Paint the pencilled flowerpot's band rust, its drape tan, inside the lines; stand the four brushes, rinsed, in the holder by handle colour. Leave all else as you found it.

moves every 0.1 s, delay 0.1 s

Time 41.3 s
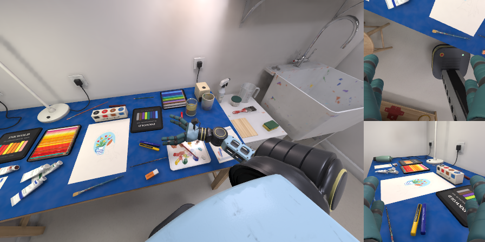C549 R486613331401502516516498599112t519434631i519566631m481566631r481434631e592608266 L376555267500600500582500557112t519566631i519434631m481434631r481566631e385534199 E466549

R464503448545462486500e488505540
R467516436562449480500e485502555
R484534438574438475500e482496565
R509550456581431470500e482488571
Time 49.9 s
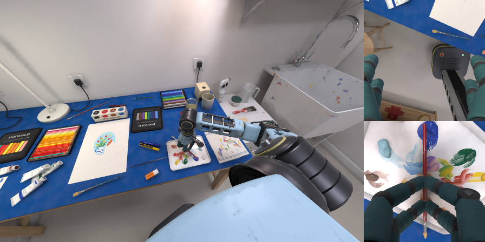C549 R508647329499600502431501428000t519495630i519505630m481506629r481496630e582595309 L376555267500600500582500557112t519566631i519434631m481434631r481566631e385534199 E466549

Rt500501500i500498500m500499500r500502500
Rt500488504i500511504m500511504r500489504
Rt500473507i500530507m500533507r500469507
Rt500455504i500545505m500542505r500447503
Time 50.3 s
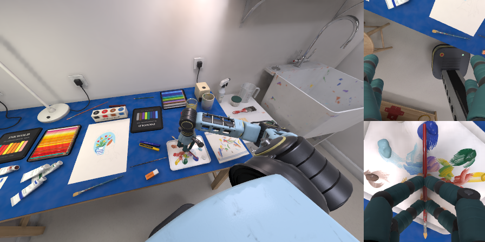C549 R508647329500600502431501428015t519484634i519515634m481516633r481486633e582595309 L376555267500600500582500557112t519566631i519434631m481434631r481566631e385534199 E466549

Rt500456499i500549498m500542500
Rt500467495i500536495m500533496r500465495
Rt500481495m500523495r500481495
hold
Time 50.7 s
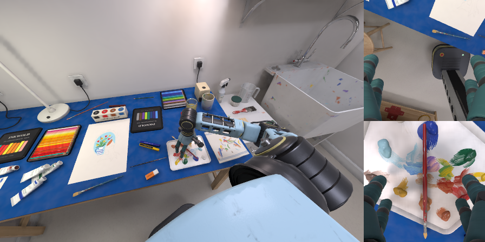C549 R508647329500600502431501428108t519438632i519562633m481560633r481439633e582595309 L376555267500600500582500557112t519566631i519434631m481434631r481566631e385534199 E466549

hold
Rt500508499i500492499m500492499r500508499
Rt500511500i500489500m500489500r500511500
Rt500511499i500490499m500489499r500511499
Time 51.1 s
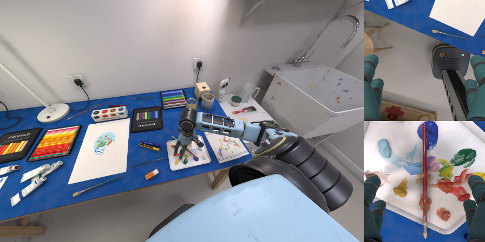C549 R508647329500600502431501428100t519442631i519559632m481559632r481441632e582595309 L376555267500600500582500557112t519566631i519434631m481434631r481566631e385534199 E466549

Rt500511499i500490499m500490499r500510499
Rt500512498i500490500m500489500r500511500
Rt500513490i500489496m500488494r500512494
Rt500517484i500489490m500487488r500513488
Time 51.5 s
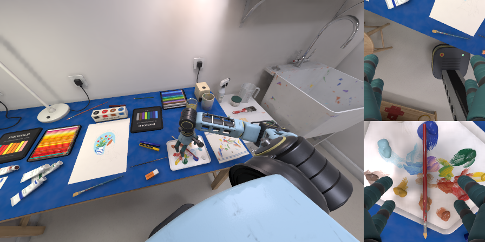C549 R508647329500600502431501428073t519457628i519547631m481546630r481454630e582595309 L376555267500600500582500557112t519566631i519434631m481434631r481566631e385534199 E466549

Rt500515484i500485485m500483483r500517483
Rt500511488i500485484m500486485r500514485
Rt500509493i500488487m500489489r500511489
Rt500508497i500491491m500492493r500508493
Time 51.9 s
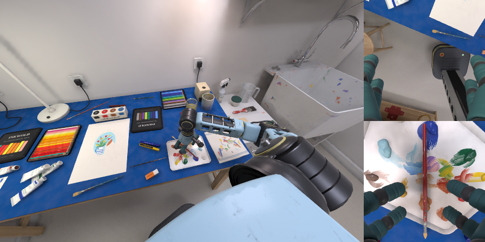C549 R508647329500600502431501428039t519474611i519529614m481528613r481472613e582595309 L376555267500600500582500557112t519566631i519434631m481434631r481566631e385534199 E466549

Rt500509499i500492495m500492496r500508496
Rt500506499i500491497m500491498r500509498
Rt500503499i500499499m500500499r500500499
Rt500504498i500497498m500497498r500502498
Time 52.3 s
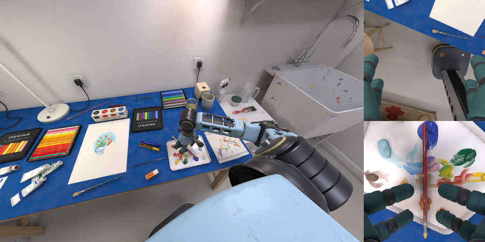C549 R508648329499600502431501428022t519482609i519521609m481520610r481480610e582595309 L376555267500600500582500557112t519566631i519434631m481434631r481566631e385534199 E466549

Rt500500499i500499499m500499499r500501499
Rt500501499i500496498m500495498r500505498
Rt500501500i500496499
hold
Rt500499501i500499501m500499501r500501501
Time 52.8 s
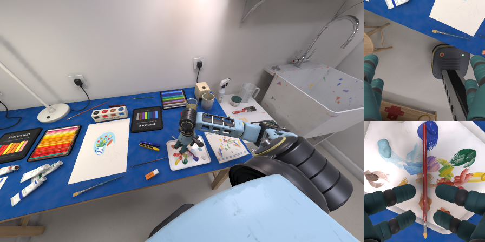C549 R508648329499600502431501428017t519484609i519517608m481517608r481483608e582595309 L376555267500600500582500557112t519566631i519434631m481434631r481566631e385534199 E466549

Rt500499501i500499501
hold
Rm500500501
hold
R501500499
R501501499
R502504499
R502507499
R502510499
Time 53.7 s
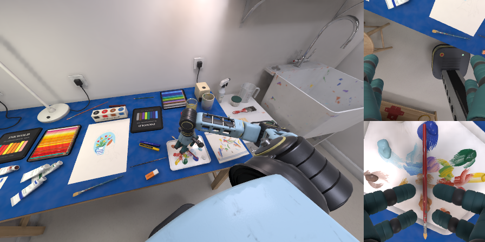C549 R509648329499600502431501428017t519484609i519517609m481517609r481483609e582595309 L376555267500600500582500557112t519566631i519434631m481434631r481566631e385534199 E466549

R502512498
R501513498
R501512498
R501511499
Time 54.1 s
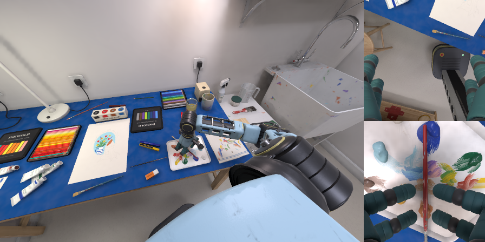C549 R509652328500600501431501428017t519484609i519517609m481517609r481483609e583596308 L376555267500600500582500557112t519566631i519434631m481434631r481566631e385534199 E466549

R501509499
R501506499
hold
hold
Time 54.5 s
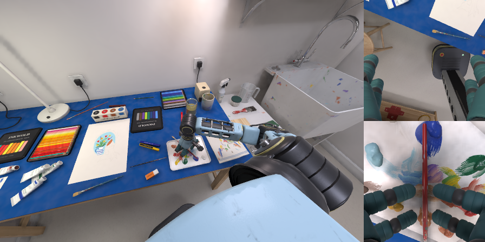C549 R509655328500600501431501428017t519484609i519517609m481517609r481483609e583597307 L376555267500600500582500557112t519566631i519434631m481434631r481566631e385534199 E466549

hold
hold
R500500500
R500501500
hold
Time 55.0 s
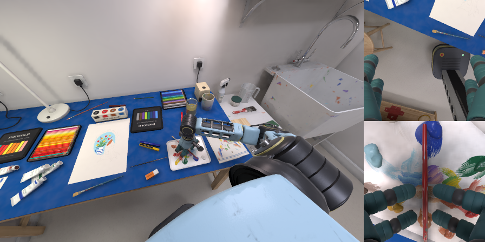C549 R509656328499600502431501428017t519484609i519517609m481517609r481483609e582597307 L376555267500600500582500557112t519566631i519434631m481434631r481566631e385534199 E466549

R501502499
hold
R501502499
hold
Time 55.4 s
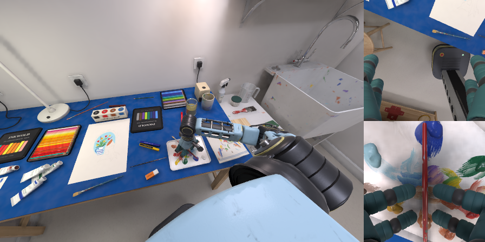C549 R509656328500600502431501428017t519484609i519517609m481517609r481483609e582597307 L376555267500600500582500557112t519566631i519434631m481434631r481566631e385534199 E466549

R500501500
R500501500
R501501500
R501501499
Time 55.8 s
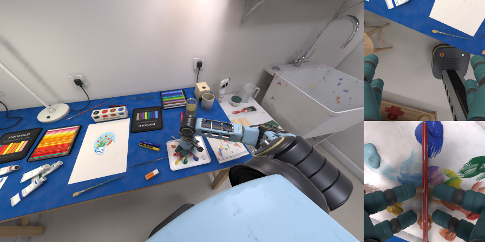C549 R509657328500600502431501428017t519484609i519517609m481517609r481483609e582597307 L376555267500600500582500557112t519566631i519434631m481434631r481566631e385534199 E466549

hold
hold
hold
Rt500505500i500496500m500495500r500505500
hold
